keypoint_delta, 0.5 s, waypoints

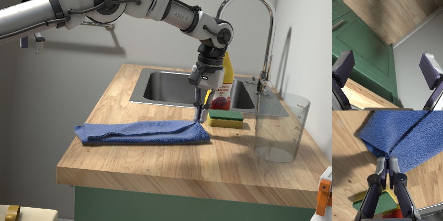R 120 359 1087, -5 100 3, -92 -6 39, 3. L -425 304 1474, 0 100 0, -68 0 74, 96. Camera 412, 3 31 95, 100 -9 0

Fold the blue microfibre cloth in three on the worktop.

R510509477498501501506501498 L500500500
